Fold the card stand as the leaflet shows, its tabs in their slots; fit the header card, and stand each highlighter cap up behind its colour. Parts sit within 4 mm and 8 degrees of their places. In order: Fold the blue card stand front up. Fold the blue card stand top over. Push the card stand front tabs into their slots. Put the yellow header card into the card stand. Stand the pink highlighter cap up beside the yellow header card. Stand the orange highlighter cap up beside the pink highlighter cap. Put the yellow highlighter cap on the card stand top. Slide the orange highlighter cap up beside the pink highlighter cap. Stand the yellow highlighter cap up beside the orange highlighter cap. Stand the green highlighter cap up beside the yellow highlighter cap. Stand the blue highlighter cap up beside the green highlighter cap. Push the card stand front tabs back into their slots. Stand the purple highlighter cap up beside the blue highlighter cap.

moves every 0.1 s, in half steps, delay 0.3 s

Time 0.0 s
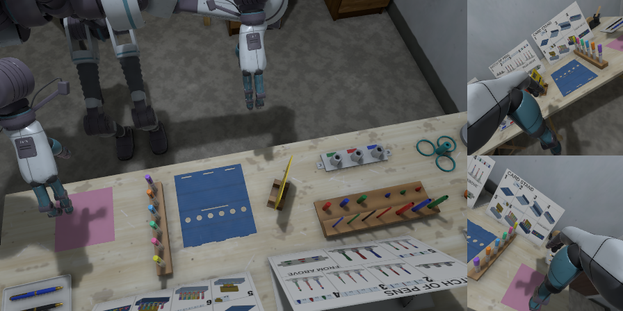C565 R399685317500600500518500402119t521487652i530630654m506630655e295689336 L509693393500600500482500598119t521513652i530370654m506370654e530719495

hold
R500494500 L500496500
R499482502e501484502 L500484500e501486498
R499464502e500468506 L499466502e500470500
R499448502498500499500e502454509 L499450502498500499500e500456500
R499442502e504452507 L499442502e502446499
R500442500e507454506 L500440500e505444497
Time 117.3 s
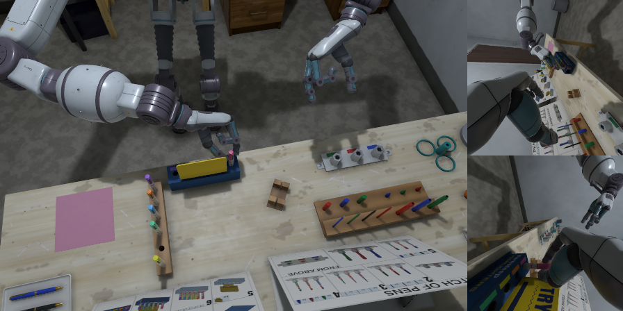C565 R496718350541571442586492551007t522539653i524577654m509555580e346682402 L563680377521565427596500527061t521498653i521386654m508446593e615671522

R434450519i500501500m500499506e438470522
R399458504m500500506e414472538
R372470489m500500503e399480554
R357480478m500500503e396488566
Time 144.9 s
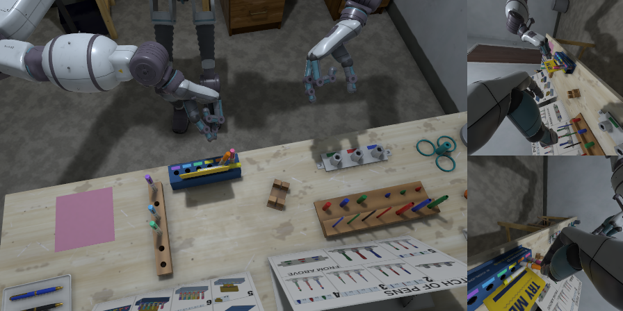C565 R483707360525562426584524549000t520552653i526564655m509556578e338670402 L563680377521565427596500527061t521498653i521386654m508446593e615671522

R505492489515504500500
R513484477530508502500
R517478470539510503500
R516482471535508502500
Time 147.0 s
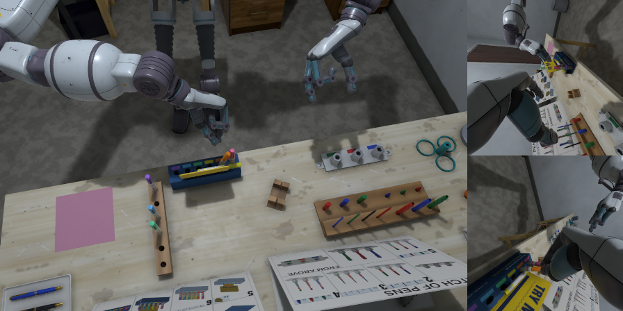C565 R486707357520580443587513548000t520552653i526564655m509556578e346667398 L563680377521565427596500527061t521498653i521386654m508446593e615671522

R500502500
hold
hold
R498492493511500491500
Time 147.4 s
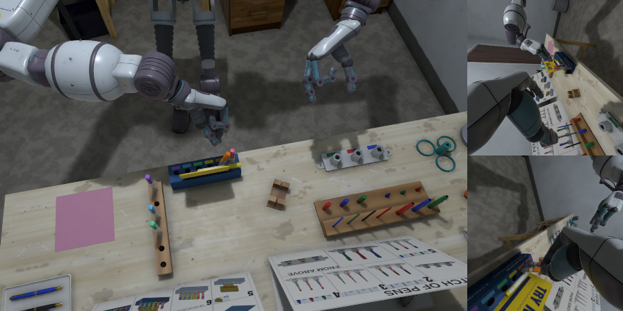C565 R486708357520580443587513548000t520552653i526564655m509556578e346667398 L563680377521565427596500527061t521498653i521386654m508446593e615671522

R498484487524500482500
R493480481529502477500
R495480482527502479500
R495488488516500486500
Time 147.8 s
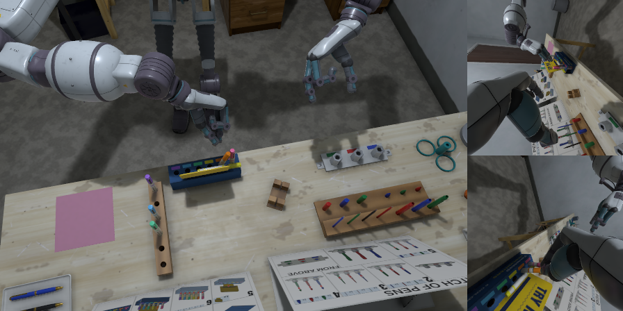C565 R487708357521581445587510549000t520552653i526564655m509556578e345668399 L563680377521565427596500527061t521498653i521386654m508446593e615671522

hold
R500500500501500498500
hold
hold
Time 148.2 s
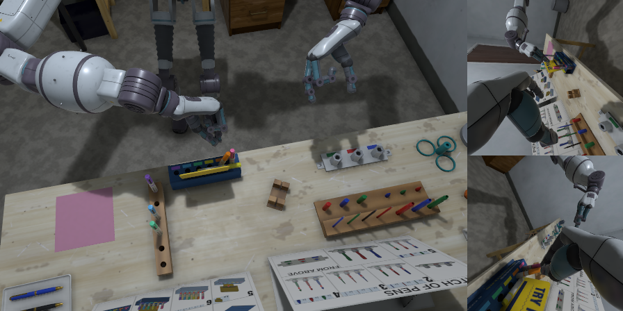C565 R486704355532585459587490548000t520552653i526564655m509556578e343674401 L562680377521565427596500527061t521498653i521386654m508446593e615671522

R502502501
R505502504
R509502507
R509500507
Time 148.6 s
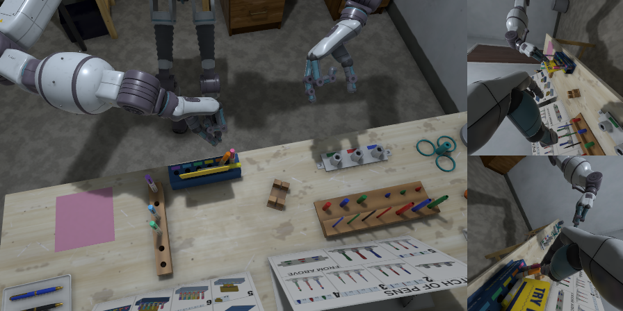C565 R486704355533585460587489548000t520552653i526564655m509556578e343674401 L563680377521565427596500527061t521498653i521386654m508446593e615671522

R509502507
R509502507
R507504506
R505504504
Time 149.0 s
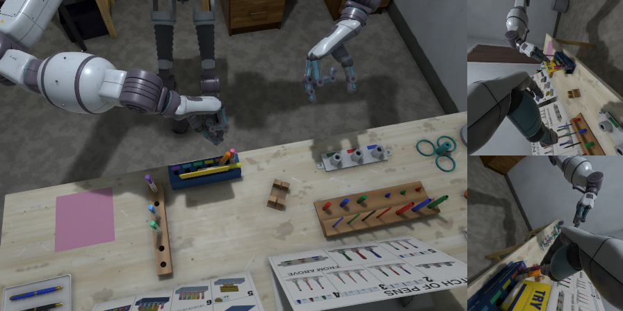C565 R487705356533585460587489548000t520552653i526564655m509556578e344675401 L563680377521565427596500527061t521498653i521386654m508446593e615671522

R503508503
R503508503
R503508503
R503506503
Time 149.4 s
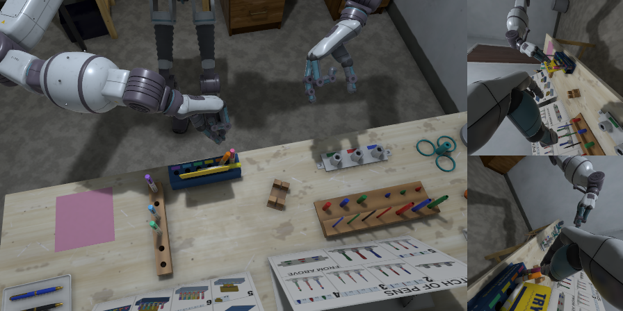C565 R489706357533585460587489548000t520552653i526564655m509556578e345675400 L563680377521565427596500527061t521498653i521386654m508446593e615671522

R502506501
R500504500
hold
hold
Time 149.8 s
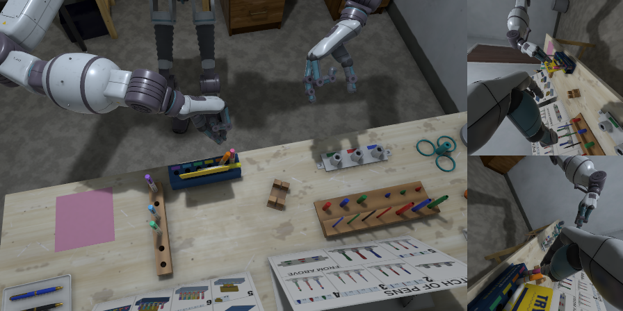C565 R489707357533585460587489548000t520552653i526564655m509556578e345676400 L563680377521565427596500527061t521498653i521386654m508446593e615671522

hold
R491490489514500487500
R483482481528500475500
R475480472534500468500
R476484474532500469500e491558524
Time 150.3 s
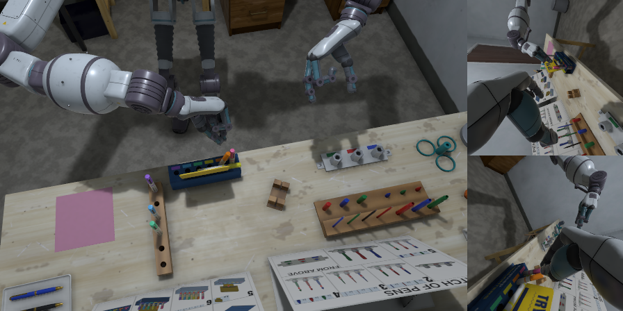C565 R489707357533585460587489548000t520552653i526564655m509556578e345676400 L563680377521565427596500527061t521498653i521386654m508446593e615671522

R487490482521500479500e496538515
R496496493
hold
hold
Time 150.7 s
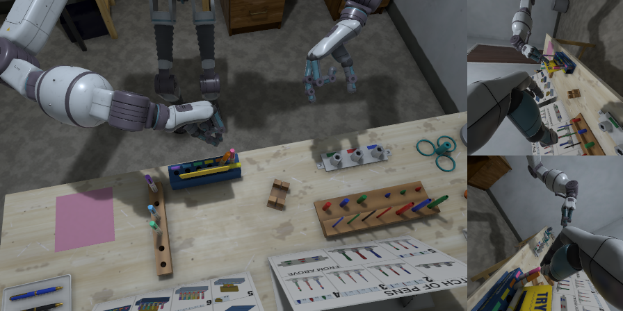C565 R486704354549584476583464543000t520552653i526564655m509556578e343686405 L562680377521565427596500527061t521498653i521386654m508446593e615671522

hold
R500502500
R504506501
R506508502
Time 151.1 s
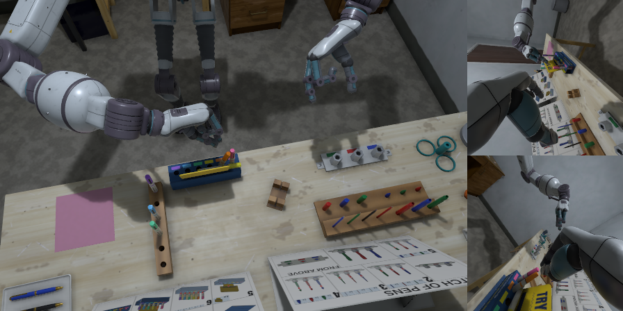C565 R486703353552583480581459542000t520552653i526564655m509556578e342688405 L563680377521565427596500527061t521498653i521386654m508446593e615671522

R506510502
R503508503
R503510503
R503508503
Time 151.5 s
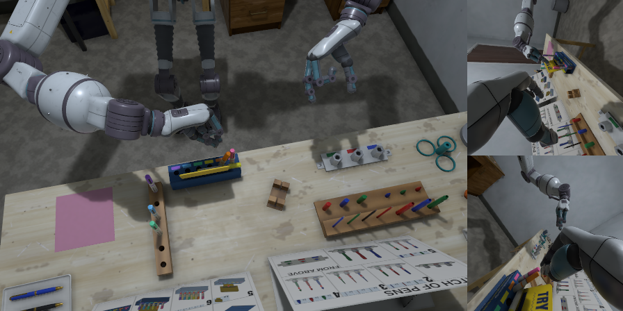C565 R486704353552583480581459542000t520552653i526564655m509556578e343689405 L563680377521565427596500527061t521498653i521386654m508446593e615671522

R506510502
R505508504
R503508503
R501506502
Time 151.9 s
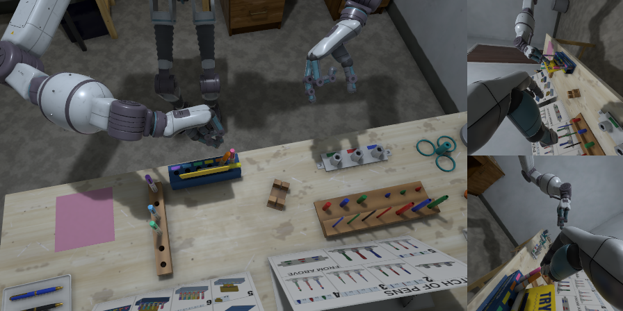C565 R487706354552583480581459542000t520552653i526564655m509556578e343690406 L563680377521565427596500527061t521498653i521386654m508446593e615671522

R499508502
hold
R500504500
hold
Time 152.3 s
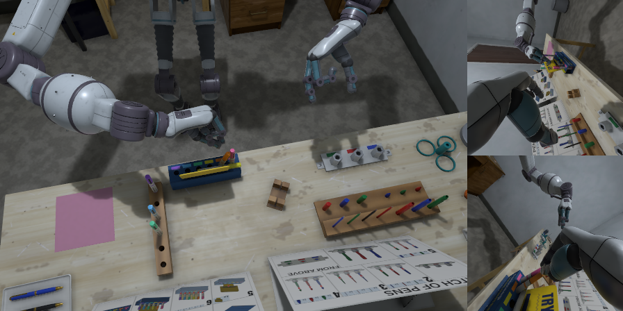C565 R488707354552583480581459542000t520552653i526564655m509556578e344691406 L563680377521565427596500527061t521498653i521386654m508446593e615671522

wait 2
R498492499503500497500
R494484498509500492500
R487482496517498484500
R483486495521498479500e496538520
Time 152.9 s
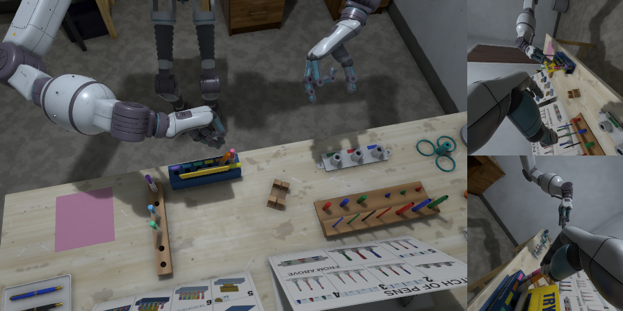C565 R488708355552583480581459542000t520552653i526564655m509556578e344691406 L563680377521565427596500527061t521498653i521386654m508446593e615671522

R487492496515500484500
hold
hold
hold
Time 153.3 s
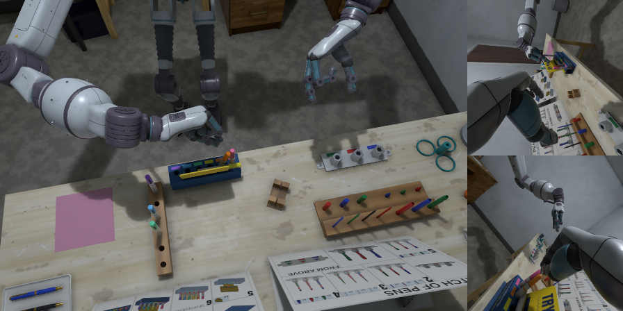C565 R486705354560579488577448538000t520552653i526564655m509556578e343696408 L563680377521565427596500527061t521498653i521386654m508446593e615671522

hold
hold
R502502501
R505502504
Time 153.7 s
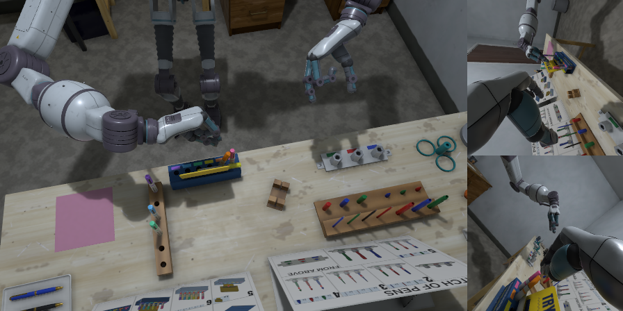C565 R485704354562578490575445536000t520552653i526564655m509556578e343697409 L563680377521565427596500527061t521498653i521386654m508446593e615671522

R509502505
R509502507
R507502506
R507504506
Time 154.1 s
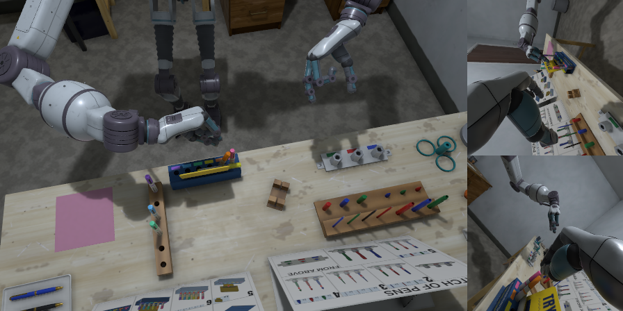C565 R486705355562578490575445536000t520552653i526564655m509556578e343697409 L563680377521565427596500527061t521498653i521386654m508446593e615671522

R505504504
R505508504
R503508503
R503508503
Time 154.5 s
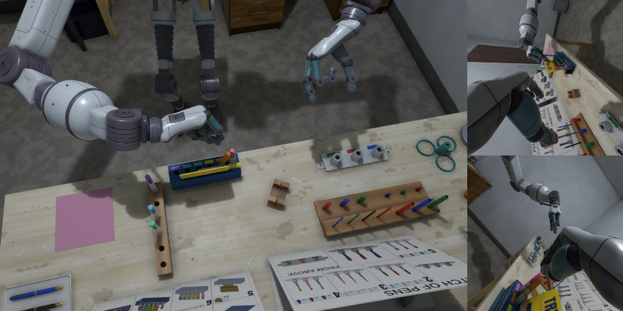C565 R488705356562578490575445536000t520552653i526564655m509556578e344698409 L563680377521565427596500527061t521498653i521386654m508446593e615671522

R501506502
R502506501
R502504501
hold
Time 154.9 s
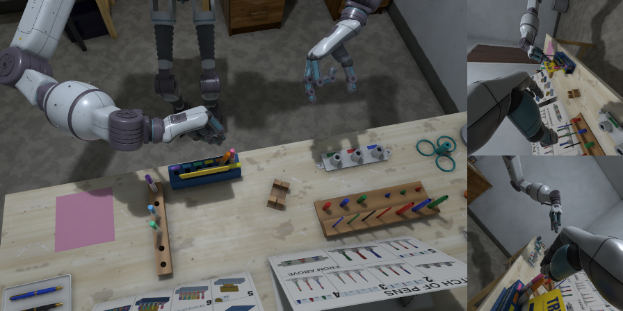C565 R488707356562578490575445536000t520552653i526564655m509556578e344699409 L563680377521565427596500527061t521498653i521386654m508446593e615671522

hold
hold
R487500501492506506500t505521491i504478490m500500501 L494506498502498509500t500495500i500505500
R473502499482512513500t503505497i500496498m500499506 L487516496504494522500t500491500i500508500
R457502498471518523500t502487500i498513500m500500507e435430502 L477526491508490538500t500489500i500511500
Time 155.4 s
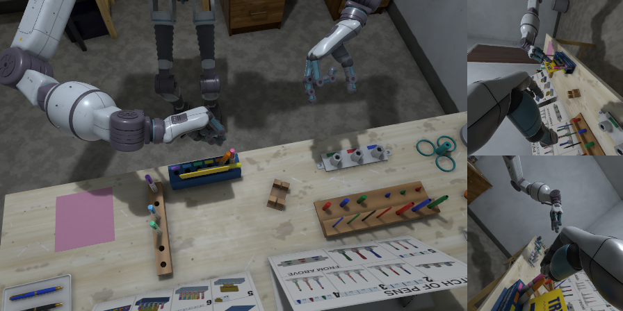C565 R489708356562578490575445536000t520552653i526564655m509556578e344699410 L563680377521565427596500527061t521498653i521386654m508446593e615671522

R448504500463524527500t502484501i498517501m500498510 L468534489510488546500t500489500i500511500
R442500500458526530500t501483502i498517501m500499509 L464538488510486553500t500489500i500511500
R440504499458526532500t500490501i499510500m500500507 L463542490511484555500t500490500i500510500
R440508498460526532500m500500503 L465544490511484557500t500491500i501510500
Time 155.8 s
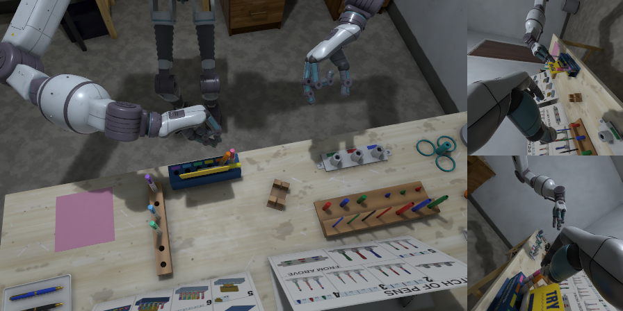C565 R484709356554581477582455536000t520549652i525567654m509555583e338693410 L560683376515569429594512531049t521490653i521394654m508446593e614672522

R440518491460526530500m500500501 L466546488510484559500t500491500i501511500e495514503
R447536481468520524500 L466548488510484559500t500491500i500504500
R453554468479514517500 L463548490511484557500t500497500i500504500
R465568463489508509500 L463546490511484557500t500498500i500503500
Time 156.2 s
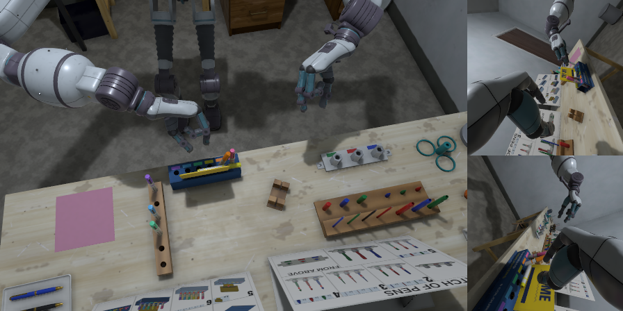C565 R471709354530579446594484529016t521533653i523583655m509554593e325677412 L552691374494577436580542543030t521477653i522407654m508446593e614675523

R477568464 L464548488511484557500t500501500i500501500
R491558473 L464548488511484557500t501494499i501506499m500500499
R503544482 L462548489511484557500t500499500i500501500m500500501e468592501
R511532491e512510495 L460548488511484557500t500499500m500500501e460604503
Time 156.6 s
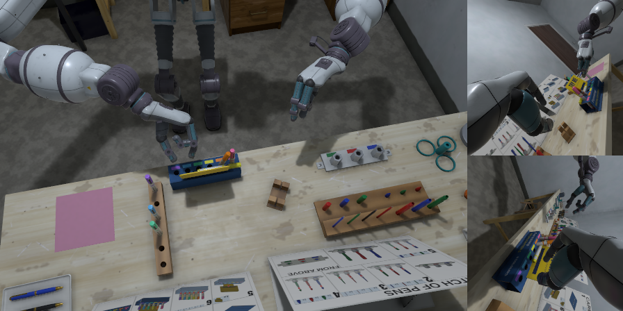C565 R461718348514571431598499520016t521532653i523584655m509554593e322680415 L544701372471575440553565555020t521471653i522414655m508446593e613679523

R516522496 L458550488511486557500t501494499i501506499m500500498e449614502
R519508499 L454552481508486552500t500500501i500500501m500500499e445612497
R518504503 L451554476506488543500t500498500i500502500e444602486
R518498503 L451546469505492526500t499503501i499497501m500500501e458576473
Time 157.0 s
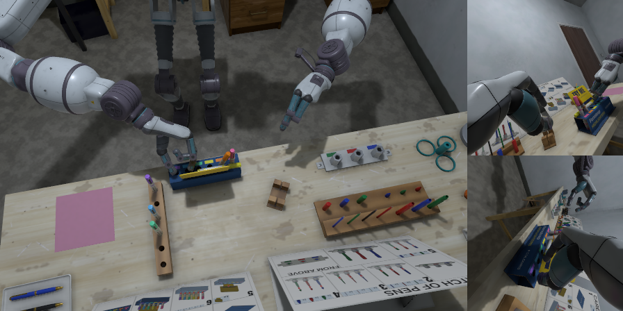C565 R460728344514571431598500519016t521532653i523584655m509554593e323684416 L535710369450564442518574565017t521468653i523416654m508446593e608695523

R520500504 L455538466502496513500m500500501e473548463
R522500504 L466528467e486528461
R520498504 L474524474e491516466
R518500503 L484514485e495508480
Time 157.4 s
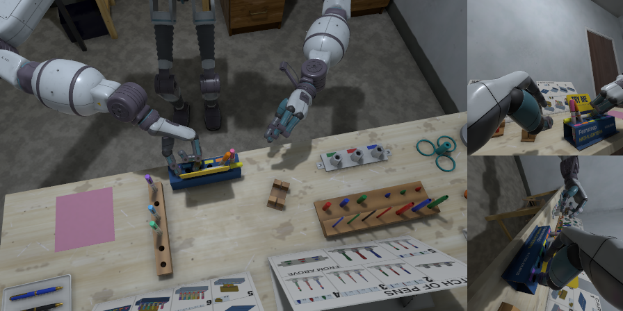C565 R464729344513571431598500519016t521532653i523584655m509554593e326685414 L525719365437550441491571570014t522466653i523418655m509446592e597714520

R518498503 Le500500492
R520500504 L500500500
R517500505
hold
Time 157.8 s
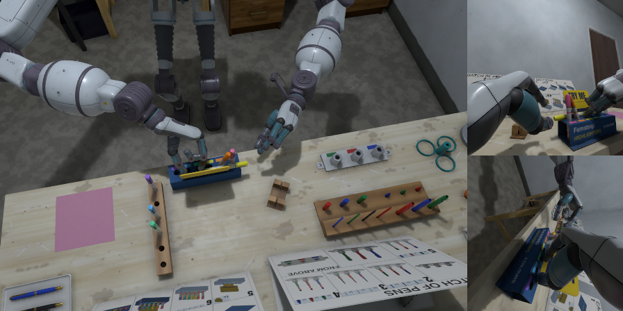C565 R468729345513571431598500519016t521532653i523584655m509554593e329686412 L519724359436549440489571570016t521468654i523417655m509446593e595719514

R504500501
hold
hold
hold
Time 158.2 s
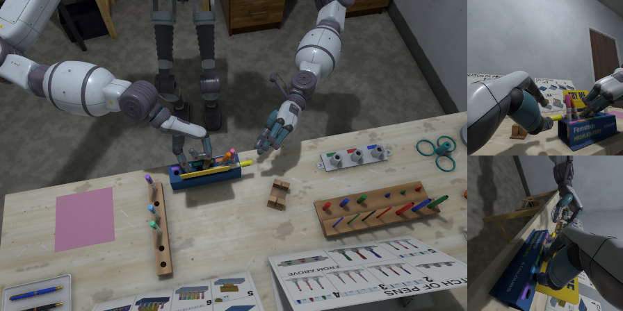C565 R471729346513571431598500519016t521532653i523584655m509554593e331687411 L519724359436549440489571570016t521468654i523417655m509446593e595719514

hold
hold
hold
hold
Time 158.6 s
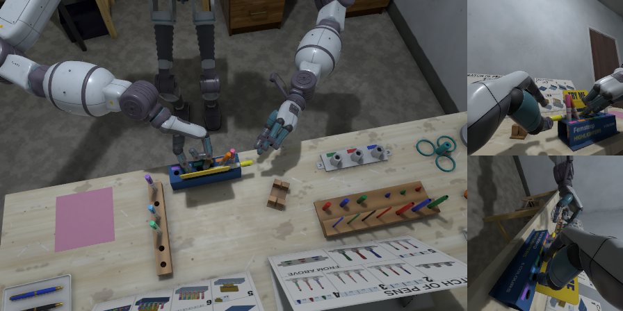C565 R471729346513571431598500519016t521532653i523584655m509554593e332687411 L519724359436549440489571570016t521468654i523417655m509446593e595719514

hold
Le496504501
hold
Le495506503
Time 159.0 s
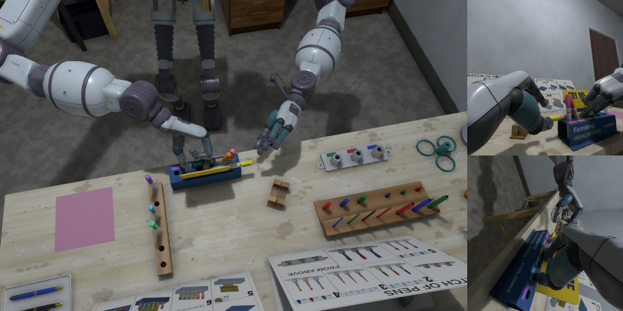C565 R471729346514571431598500519016t521532653i523584655m509554593e332687411 L519724359436549440489571570016t521468654i523417655m509446593e595719514

hold
Le495508503
Le493510502
Le491512504
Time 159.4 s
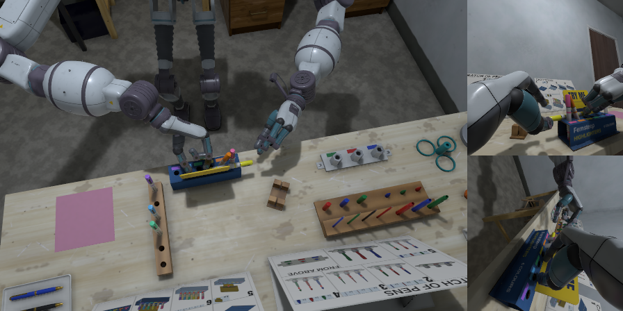C565 R471729346514571431598500519016t521532653i523584655m509554593e332687411 L519724359436549440489571570016t521468654i523417655m509446593e594719514

Le489514503
Le484520506
Le477528506
Le471536508
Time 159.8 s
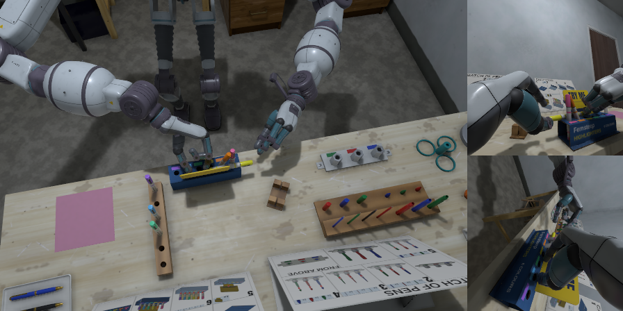C565 R471729346514571431598500519016t521532653i523584655m509554593e332687411 L519724359436549440489571570016t521468654i523417655m509446593e593721514

Le462544510
Le452550509
Le443556509
R495494505 L496496499506500502500t500498500i500502500e458542501
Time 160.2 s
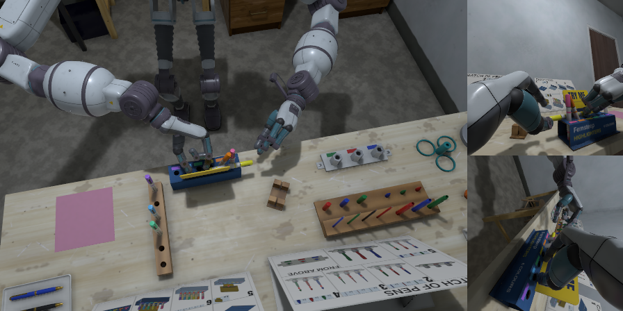C565 R471729346514571431598500519016t521532653i523584655m509554593e332687411 L519724359436549440489571570016t521468654i523417655m509446593e589726516

R488482513 L493488494516500502500e481520486
R476464520 L491474489526500503500
R457448525 L488466484536500504500
R434436527 L485462481544498506500
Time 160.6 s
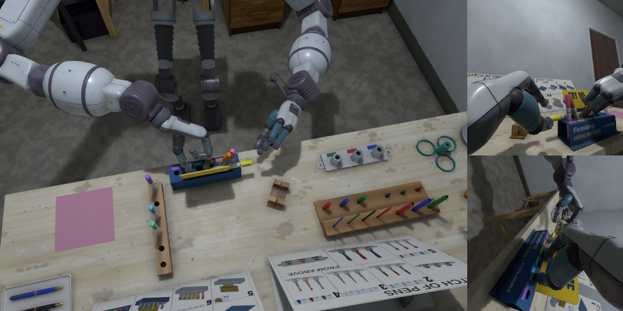C565 R471729346514571431598500519016t521532653i523584655m509554593e331687411 L519724359436549441489570571016t521468654i523417655m509446593e579736517

R410424522500498500500 L483458479548498507500
R394424513502492501500 L483458479548498507500
R388434497502482501500 L485460479546498505500
R388452485502474501500 L485462479545498504500
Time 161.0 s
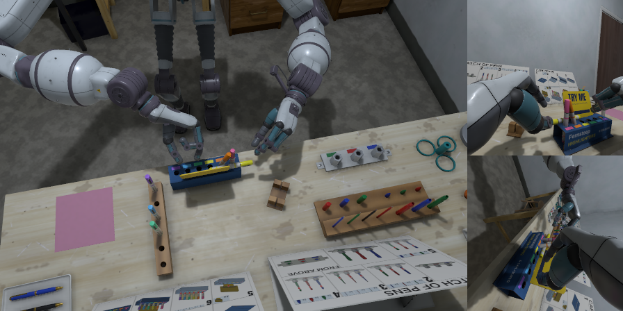C565 R463719351514571430598500519016t521532653i523584655m509554593e323682415 L516719357434559454487552585013t521466654i523418655m509446593e576740508

R393468476502468499500 L485466481542500506500
R398476471502466499500e457500550 L485468481538500505500
R413482471502468499500e473524538 L478480483534500504500
R430486476500474500500 L469494485530500502500
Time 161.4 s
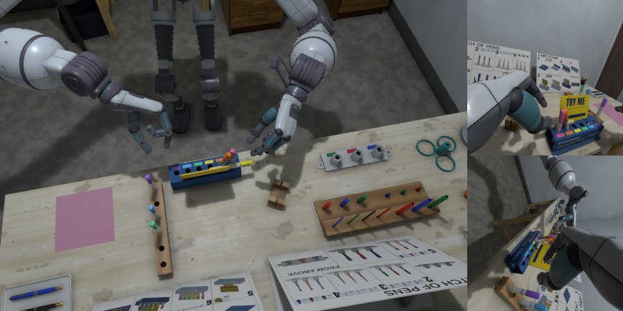C565 R442706352520571432596501530016t521532653i523584655m509554593e306668427 L513711354432568473483522596013t521466654i523418655m509446593e579735490

R455490483500482500500 L464510488522500502500
R479496492 L467518493
L478520498
hold
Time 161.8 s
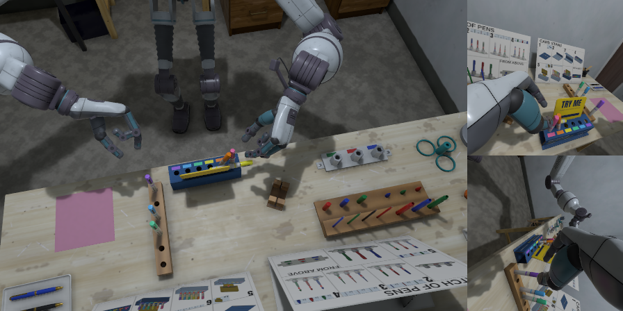C565 R425702347535571439587500549016t521532653i523584655m509554593e298670435 L508707351429570490483497598013t521466654i523418655m509446593e582728474

hold
hold
hold
L488512499
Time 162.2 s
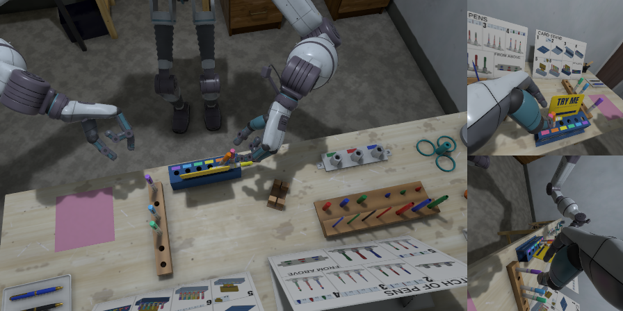C565 R423702346537571440585500552016t521532653i523584655m509554593e298670436 L504710350429570493483492598013t521466654i523418655m509446593e579729471

L478522496
L470530496
L470530496501500502500
L470530498
L476526497
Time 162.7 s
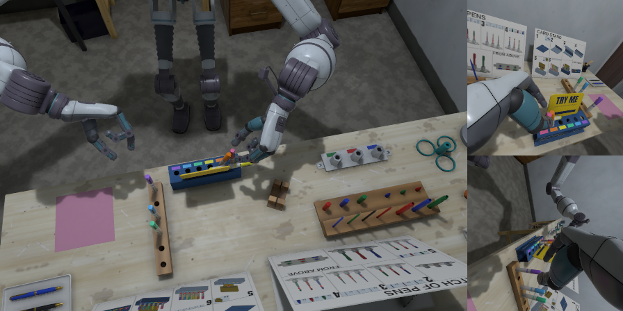C565 R423702346537571440585500552016t521532653i523584655m509554593e298670436 L501713350429570493483492598013t521466654i523418655m509446593e578730471

L486516498
hold
hold
hold
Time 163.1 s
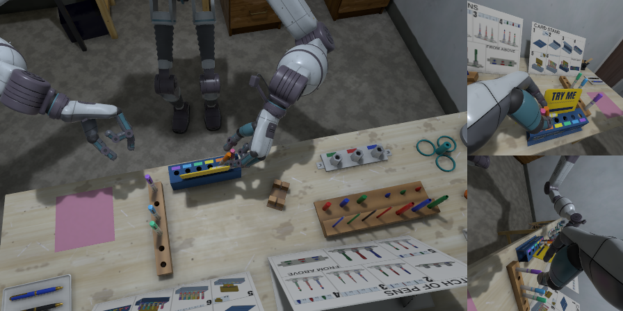C565 R423702346537571440585500552016t521532653i523584655m509554593e298670436 L496718349428569494483491598013t521466654i523418655m509446593e574734471

Lt500496500i501505500
Lt500494500i501506500
Li501507500
Lt500495500i501506500
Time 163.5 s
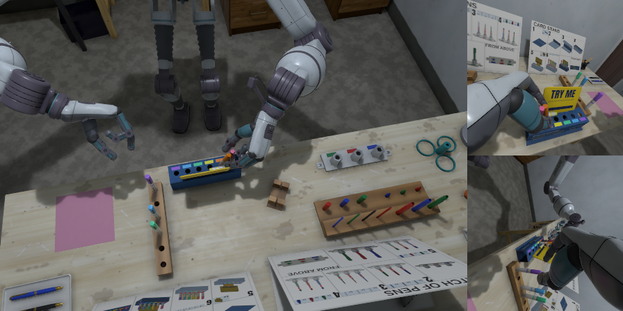C565 R423702346537571440585500552016t521532653i523584655m509554593e298670436 L495719349428569494483491598013t521466654i523419655m509446593e574734471

Lt500495500i501506500
Lt500495500i501507500
Lt500495498i500506498
Lt501485495i502516494m500500497
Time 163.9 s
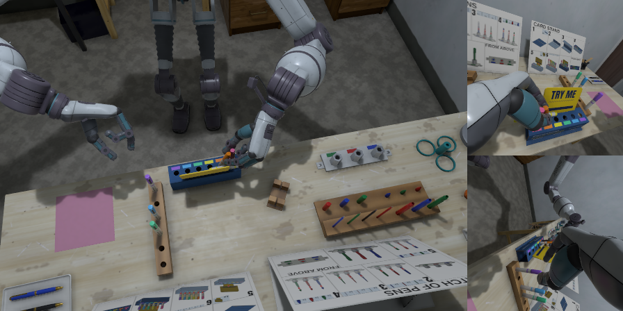C565 R423702346537571440585500552016t521532653i523584655m509554593e298670436 L495719349428569494483491598003t521459654i524426656m509446593e574734471

Lt503475490i504524489m500501496
L498500499t504473490i505525489m500500496
Lt504472490i505526489m500500496
Lt504473490m500500496
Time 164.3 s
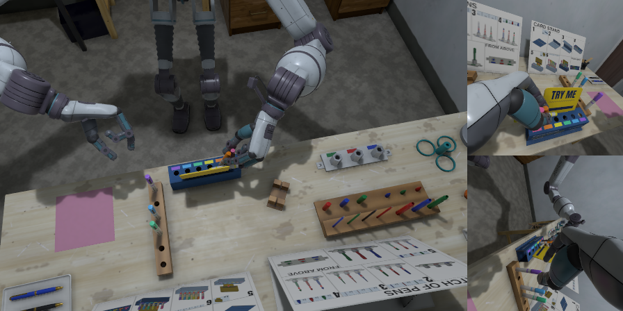C565 R423702346537571440585500552016t521532653i523584655m509554593e298670436 L495719349428569494483491598000t521458653i524429655m509446591e574734471

Lm500500496
L500500500501502498500m500500496
L498496499500502494500
L496494499501500490500m500500496
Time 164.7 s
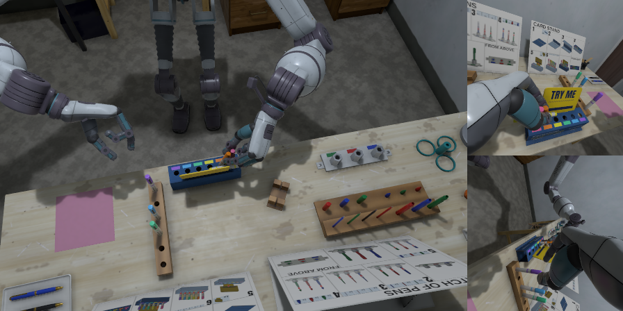C565 R423702346537571440585500552016t521532653i523584655m509554593e298670436 L495719349428569494483491598000t521457653i524429655m509446586e574734471

L492492500502500486500
L488494499502500484500
L486494498503500482500m500499498
L488496499503500482500
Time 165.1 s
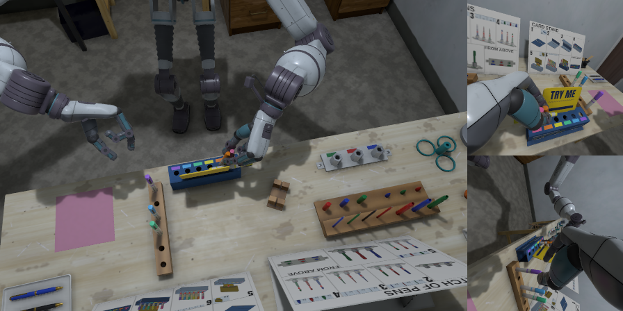C565 R423702346537571440585500552016t521532653i523584655m509554593e298670436 L495719349432573494483492598000t521457653i524429655m509446581e574733469

L488494499501500482500
L488496499501500482500
L490500497501500488500
L494504498502500492500
